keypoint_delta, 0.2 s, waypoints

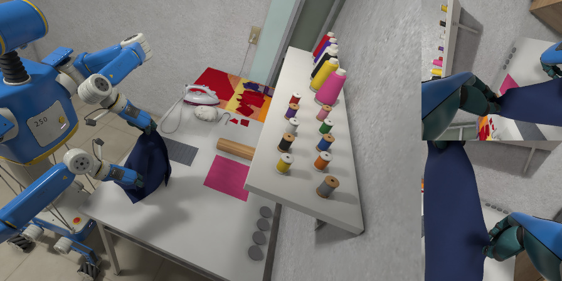R -163 742 537, 19 88 43, 96 -7 -29, 12, tips 15 33 125, 21 61 125, 4 61 125. L -134 577 633, 20 88 43, -96 7 28, 0, tips 15 -38 126, 22 -52 126, 4 -51 126. Base. Camera 917, 11 68 73, 99 -16 0

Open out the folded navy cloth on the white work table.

R501500500495499501503499499t500500500i500500500m500500500 L500500500500499500500499500t502479492i498514494m501507496 B500501500
